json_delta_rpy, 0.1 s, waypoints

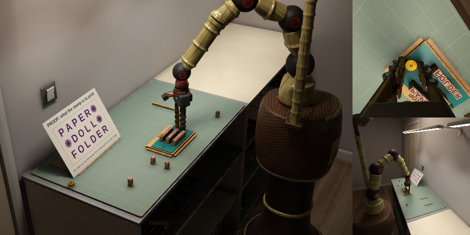R 473 310 965, 0 0 -100, -77 64 0, 30. Base. Camera -509 2116 2228, 42 -75 -51, -87 -49 0

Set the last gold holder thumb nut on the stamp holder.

{"arm": {"position": {"x": -0.6, "y": -0.7, "z": 27.4}, "rotation": {"roll": -0.2, "pitch": 0.1, "yaw": 0.1}}, "base": {"forward": 0.0, "left": 0.1, "turn_left": 0.0}}
